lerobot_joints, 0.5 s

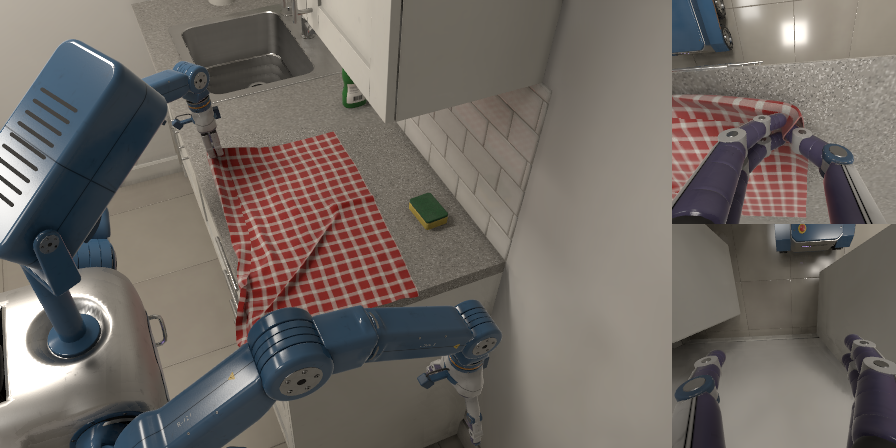R joints 131 0 65 0 -65 -90, 659 -225 1014, 0 0 -100, 0 100 0, 126, tips 0 -75 146, 12 74 147, -12 74 147. L joints 157 71 58 -56 -76 -129, 442 701 982, 10 -6 -99, 12 99 -4, 0, tips 0 6 146, 12 -5 148, -12 -4 147. Torso joints 717. Camera 253 -686 2095, 25 65 -72, 93 -38 -2
{"right_j1.pos": 130.5, "right_j2.pos": 0.0, "right_j3.pos": 65.1, "right_j4.pos": 0.0, "right_j5.pos": -64.5, "right_j6.pos": -90.0, "right_grip.pos": 100, "right_thumb_x.pos": 0.0, "right_thumb_y.pos": -74.9, "right_thumb_z.pos": 145.6, "right_index_x.pos": 11.5, "right_index_y.pos": 73.6, "right_index_z.pos": 146.7, "right_middle_x.pos": -11.5, "right_middle_y.pos": 73.6, "right_middle_z.pos": 146.7, "left_j1.pos": 157.5, "left_j2.pos": 71.4, "left_j3.pos": 57.9, "left_j4.pos": -56.1, "left_j5.pos": -76.1, "left_j6.pos": -129.1, "left_grip.pos": 0, "left_thumb_x.pos": 0.0, "left_thumb_y.pos": 6.2, "left_thumb_z.pos": 146.3, "left_index_x.pos": 11.5, "left_index_y.pos": -5.4, "left_index_z.pos": 147.6, "left_middle_x.pos": -11.5, "left_middle_y.pos": -4.3, "left_middle_z.pos": 147.0, "t1.pos": 717.0}

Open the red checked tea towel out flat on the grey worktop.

{"right_j1.pos": 130.5, "right_j2.pos": 0.0, "right_j3.pos": 65.1, "right_j4.pos": 0.0, "right_j5.pos": -64.5, "right_j6.pos": -90.0, "right_grip.pos": 100, "right_thumb_x.pos": 0.0, "right_thumb_y.pos": -74.9, "right_thumb_z.pos": 145.6, "right_index_x.pos": 11.5, "right_index_y.pos": 73.6, "right_index_z.pos": 146.8, "right_middle_x.pos": -11.5, "right_middle_y.pos": 73.6, "right_middle_z.pos": 146.8, "left_j1.pos": 157.2, "left_j2.pos": 69.8, "left_j3.pos": 58.2, "left_j4.pos": -60.3, "left_j5.pos": -78.2, "left_j6.pos": -144.0, "left_grip.pos": 0, "left_thumb_x.pos": 0.0, "left_thumb_y.pos": -12.8, "left_thumb_z.pos": 136.1, "left_index_x.pos": 11.5, "left_index_y.pos": 10.5, "left_index_z.pos": 139.4, "left_middle_x.pos": -11.5, "left_middle_y.pos": 9.3, "left_middle_z.pos": 140.3, "t1.pos": 717.0}
